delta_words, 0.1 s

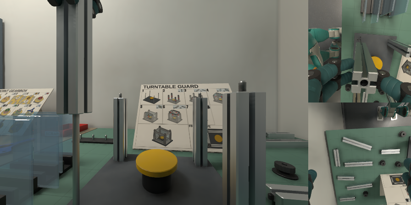R 451 -254 70, 0 100 0, -100 0 10, 126, tips 0 -75 146, 12 74 147, -12 74 147. L -112 -136 142, 2 100 1, 7 -1 100, 16, tips 0 18 144, 12 -15 145, -12 -16 145. Base. Head 6 0. Camera 175, 0 0 100, 100 0 0

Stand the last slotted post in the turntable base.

R right 0 L down 5 tipaway 0 close 15t500477489i500516494m500517493 B500500500
